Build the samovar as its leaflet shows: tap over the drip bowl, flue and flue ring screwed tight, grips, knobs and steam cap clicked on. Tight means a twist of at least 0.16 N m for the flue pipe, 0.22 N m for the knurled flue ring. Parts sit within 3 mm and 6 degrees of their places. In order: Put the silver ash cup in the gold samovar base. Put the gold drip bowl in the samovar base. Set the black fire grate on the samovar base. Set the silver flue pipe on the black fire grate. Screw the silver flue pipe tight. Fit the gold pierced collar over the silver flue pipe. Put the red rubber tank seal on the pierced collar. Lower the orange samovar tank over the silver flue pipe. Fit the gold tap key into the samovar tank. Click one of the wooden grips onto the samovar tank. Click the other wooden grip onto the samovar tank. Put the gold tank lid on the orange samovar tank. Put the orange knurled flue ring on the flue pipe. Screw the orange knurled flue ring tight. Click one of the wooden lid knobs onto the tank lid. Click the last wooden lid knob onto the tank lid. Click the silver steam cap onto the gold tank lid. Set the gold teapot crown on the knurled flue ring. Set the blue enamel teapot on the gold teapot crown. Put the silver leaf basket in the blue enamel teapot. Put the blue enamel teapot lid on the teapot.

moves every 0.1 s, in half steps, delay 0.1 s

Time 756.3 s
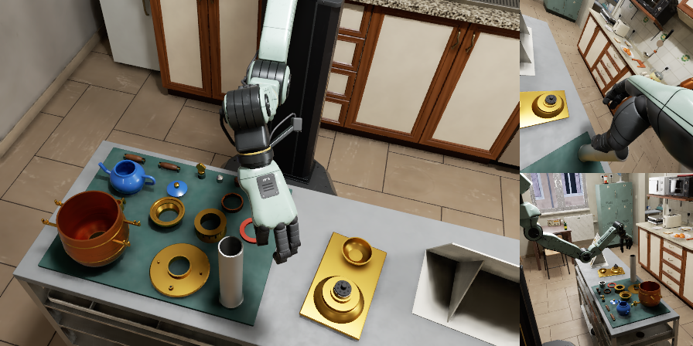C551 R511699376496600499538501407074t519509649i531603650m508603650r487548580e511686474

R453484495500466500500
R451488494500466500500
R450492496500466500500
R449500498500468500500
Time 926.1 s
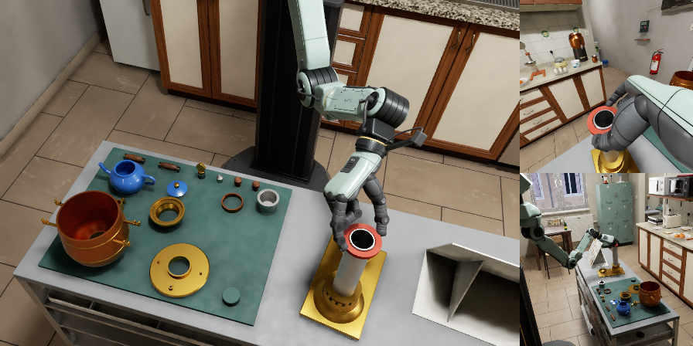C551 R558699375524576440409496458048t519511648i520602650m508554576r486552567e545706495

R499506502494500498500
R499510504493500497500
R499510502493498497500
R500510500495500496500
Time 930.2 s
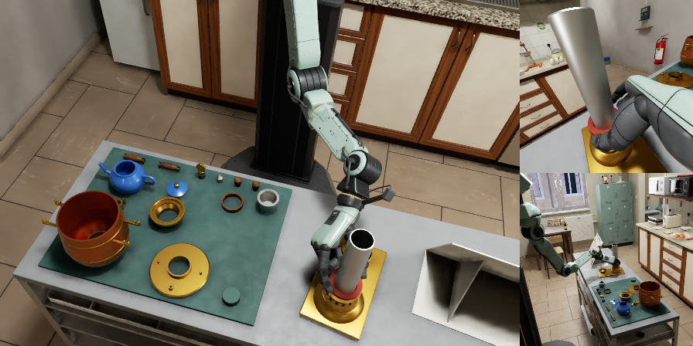C551 R558746375527572436409496458047t519512648i520602650m508554576r486552567e540716510

R500504500
R502502501
hold
R500500500
hold
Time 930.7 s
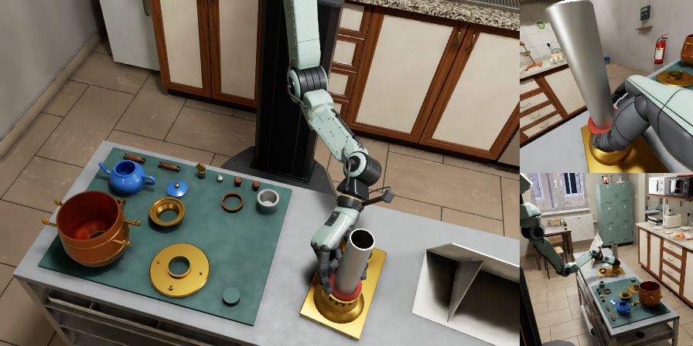C551 R558747375527572435409496458047t519512648i520602650m508554576r486552567e541716510

hold
R500500500
R500502500
hold
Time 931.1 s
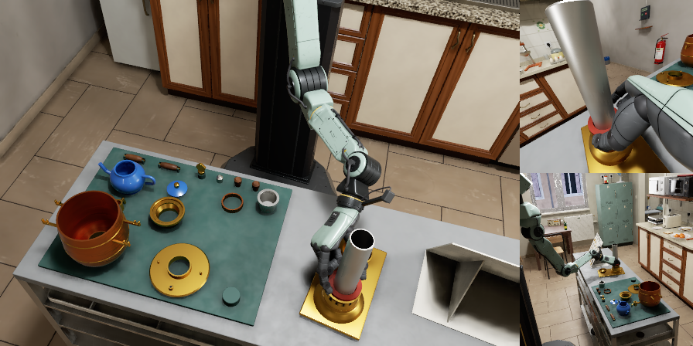C551 R558747375527572436409496458047t519512648i520602650m508554576r486552567e540716510

hold
Rt500506500i500494500
Rt500502500i500498500
Rt500499500i500501500
hold
Rt500499500i500501500
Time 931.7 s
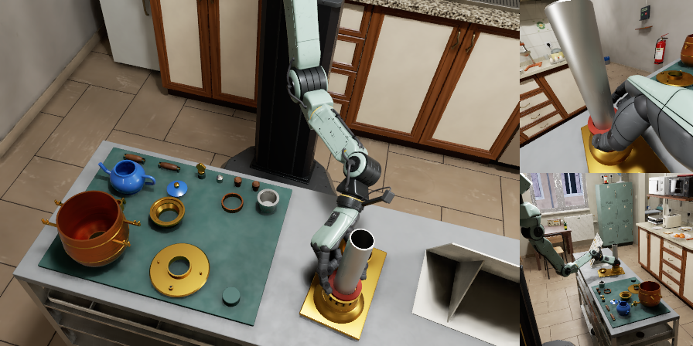C551 R558747375527572436409496458049t519511648i520603650m508554576r486552567e540716510

Rt500499500
Rt500497500i500503500
Rt500493500i500507500m500499504r500498504
Rt501491500i500509500m500500507r500497507
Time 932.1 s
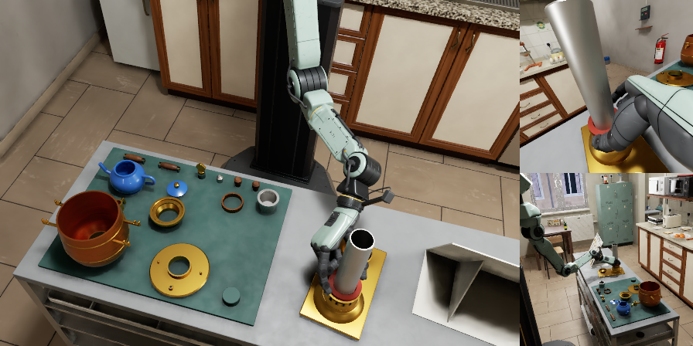C551 R558747375527572436409496458051t519510648i520604650m508554576r486552567e540716510

Rt501489500i500509500m500500507r500497508
Rm500500507r500499507
Rm500499506r500499505
Rm500499505r500500504
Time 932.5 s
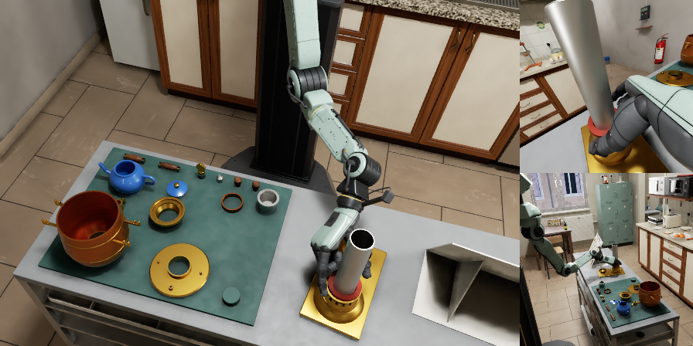C551 R558747375527572436409496458068t520498648i519615650m508553584r486549576e540716510

hold
R499498502
R498494506m500500501
R494486511
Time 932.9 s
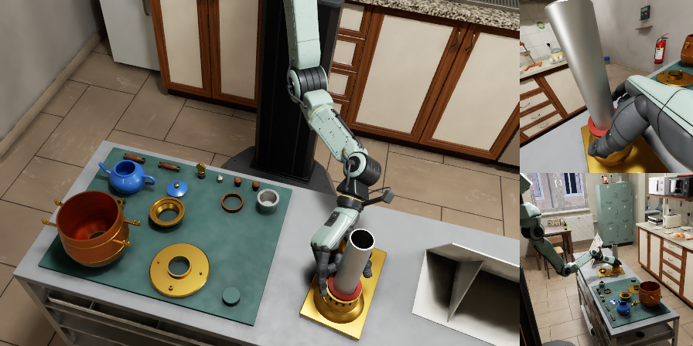C551 R558747375527572436409496458069t520496648i519616650m508552589r486549580e540716510

R486474525506496502500
R476466540512490502500
R465460547515488501500
R457460550518484503500
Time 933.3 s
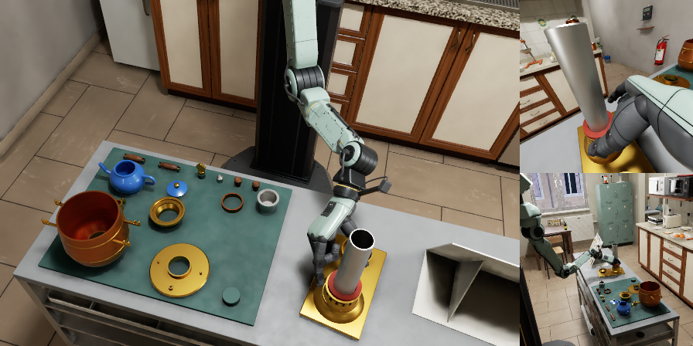C551 R555742381528574440411497455069t520496648i520616650m508552590r486549580e538718514

R450464543519482507500
R443468532519480512500
R437474521518480515500
R430478514518480515500
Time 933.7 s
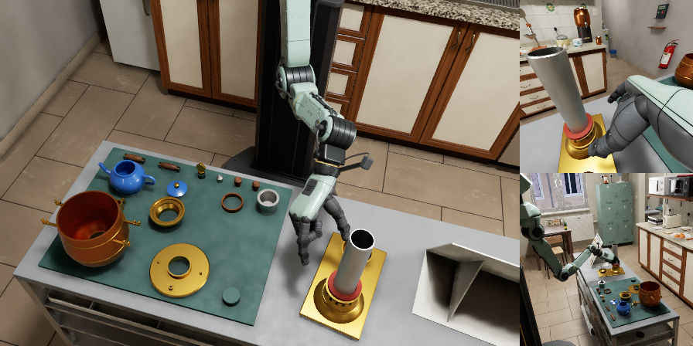C551 R543733392531584456419499442069t520496648i520616650m508552590r486549580e532720517

R429478514518480515500
R428474515518480515500
R428474515518482515500
R430476514516482515500
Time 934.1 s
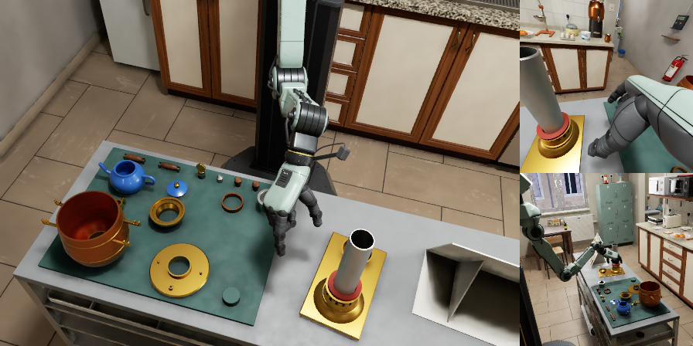C551 R528729395527592470428499431069t520496648i520616650m508552590r486549580e527718513

R430478514518480515500
R430480514517480517500
R427482511513482516500
R424484508510482514500
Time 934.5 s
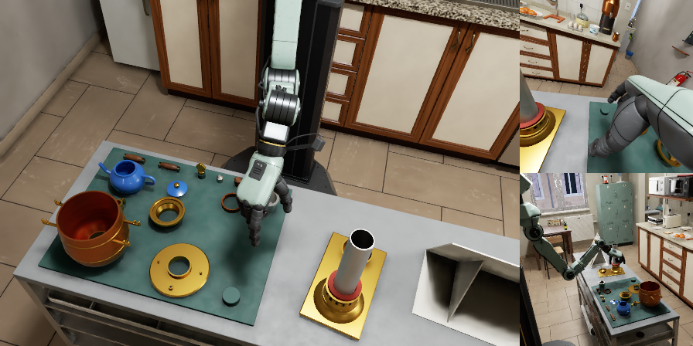C551 R510724400518598487440500420069t520496648i520616650m508552590r486549580e520715506

R421482504508482514500
R418484501508482514500
R418484501507480515500
R424484503507482515500
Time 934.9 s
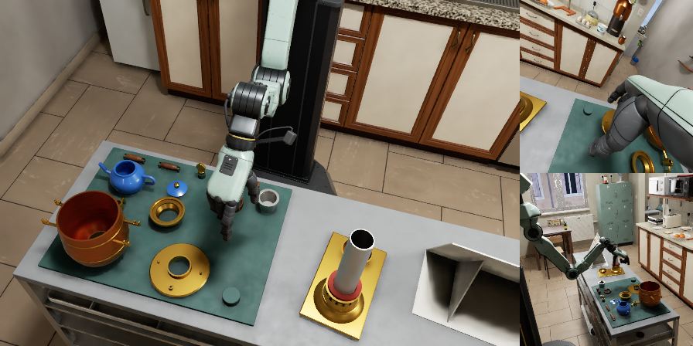C551 R492721401508600495453500412069t520496648i520616650m508552590r486549580e511711502

R431484506506484513500
R440484505505486510500
R452488503505490508500
R465492502503492508500
